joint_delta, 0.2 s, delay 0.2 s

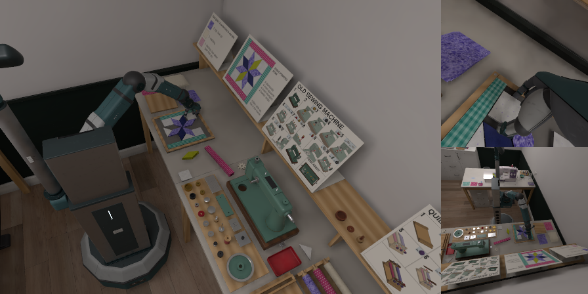R joints 66 49 86 17 26, 345 -583 30, 20 20 -96, 4 -98 -19, 40, tips 15 9 124, 15 84 125, 7 43 75. Torso joints 558. Base. Camera -906 -142 1247, 58 -31 -75, -40 -91 7

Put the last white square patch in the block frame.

R497491518492503501t500500500i500500500m500500499 B500500500
